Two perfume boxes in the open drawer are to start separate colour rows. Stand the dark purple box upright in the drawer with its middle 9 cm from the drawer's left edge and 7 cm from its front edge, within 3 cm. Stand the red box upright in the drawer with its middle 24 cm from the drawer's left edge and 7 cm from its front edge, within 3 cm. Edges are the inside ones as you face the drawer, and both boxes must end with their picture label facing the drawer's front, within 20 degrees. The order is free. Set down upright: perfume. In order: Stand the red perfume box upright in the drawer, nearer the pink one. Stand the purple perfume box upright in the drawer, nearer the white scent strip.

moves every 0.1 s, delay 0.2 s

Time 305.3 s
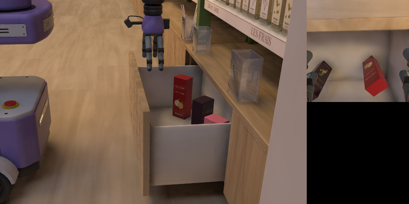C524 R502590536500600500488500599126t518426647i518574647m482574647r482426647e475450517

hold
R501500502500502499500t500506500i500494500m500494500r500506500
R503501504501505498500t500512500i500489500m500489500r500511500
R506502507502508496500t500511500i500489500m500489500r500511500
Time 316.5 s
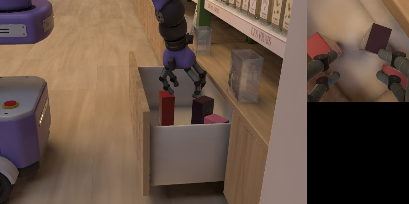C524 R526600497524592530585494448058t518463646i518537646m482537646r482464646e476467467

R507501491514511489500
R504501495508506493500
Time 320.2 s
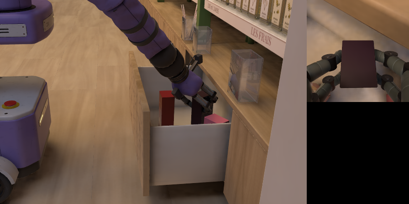C524 R540613502552574543568495427034t518475645i518526646m482524645r482474646e461508437

R500499513497515502500
R497497525495519504500
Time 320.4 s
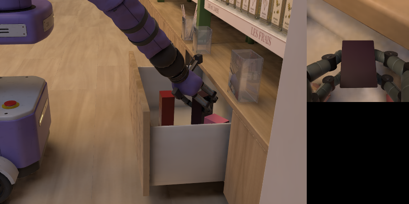C524 R540613501552574542567494426034t518475645i518526646m482524645r482474646e461508437

R493495533493518504500
R487493538493504502500e518505519
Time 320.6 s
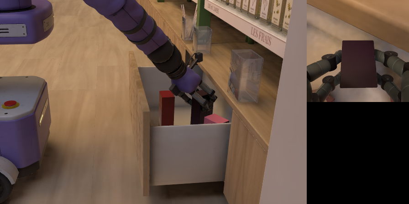C524 R540613505556577532556494418034t518475645i518526646m482524645r482474646e461511437

R481492537493488501500e517489516
R478491536494479500500
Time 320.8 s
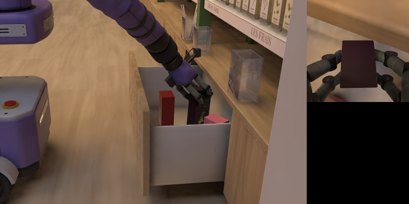C524 R538612513556580522548491413034t518475645i518526646m482524645r482474646e464514441

R478492534495475499500
R478495532497473498500
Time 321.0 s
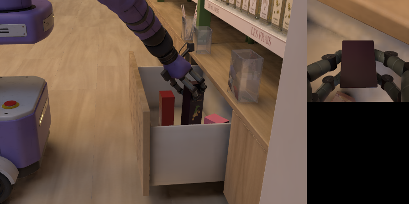C524 R534610521553581525558486420034t518475645i518526646m482524645r482474646e467512444

R478498529500472499500
R477502525503470500500
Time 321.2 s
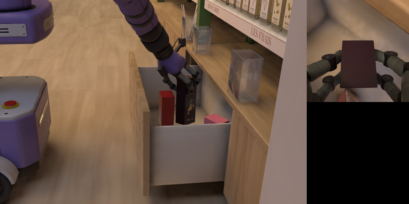C524 R529609528549581532572483433034t518475645i518526646m482524645r482474646e471507448

R478505522505469502500
R479508520507468504500
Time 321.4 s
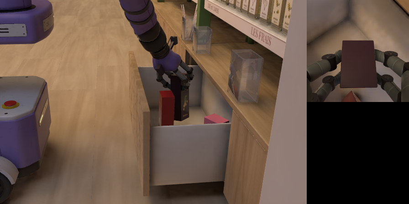C524 R522609536538580545588483455034t518475645i518526646m482524645r482474646e474502452

R480509518508468505500
R482509514507471505500
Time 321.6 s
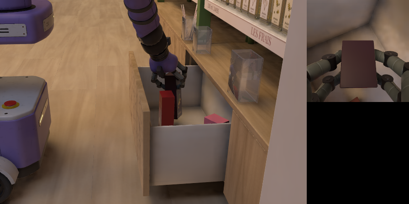C524 R518611540528579554595486471034t518475645i518526646m482524645r482474646e476500454

R485509512505476505500
R491511508503485503500
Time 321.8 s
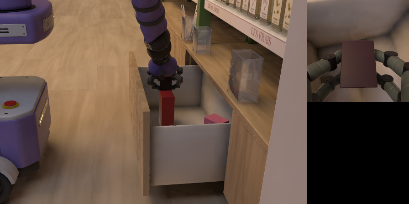C524 R513613544511576563599491494034t518475645i518526646m482524645r482474646e480497461

R496513503501493502500
R498508500
